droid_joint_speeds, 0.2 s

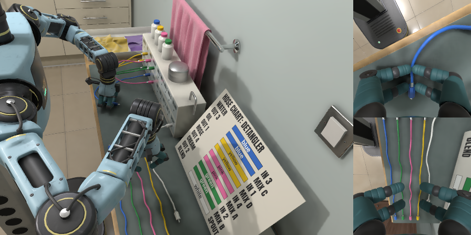R joints 76 76 -78 131 86 -91 55, 362 -261 907, 0 0 -100, 100 0 0, 24, tips 19 -20 109, 19 20 109, -19 20 109, -19 -20 109. L joints 43 54 -70 129 59 -92 -48, 324 171 785, -3 2 -100, 47 89 0, 0, tips 19 7 110, 19 -8 110, -19 -13 108, -19 12 108. Torso joints 655. Base. Camera 224 -723 1590, 31 65 -69, 93 -34 10

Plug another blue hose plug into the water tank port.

[0.00, 0.00, 0.00, 0.00, 0.00, 0.00, 0.00, 0.78, 0.000, 0.000, 0.000, 0.000, 0.000, 0.000, 0.000, 0.000, 0.000, 0.000, 0.000, 0.000, 0.01, 0.00, 0.01, 0.01, 0.02, -0.02, 0.01, 1.00, 0.000, 0.000, 0.000, 0.000, 0.000, 0.000, 0.000, -0.005, 0.000, 0.000, 0.002, 0.006, 0.000, 0.000, 0.000, 0.00]
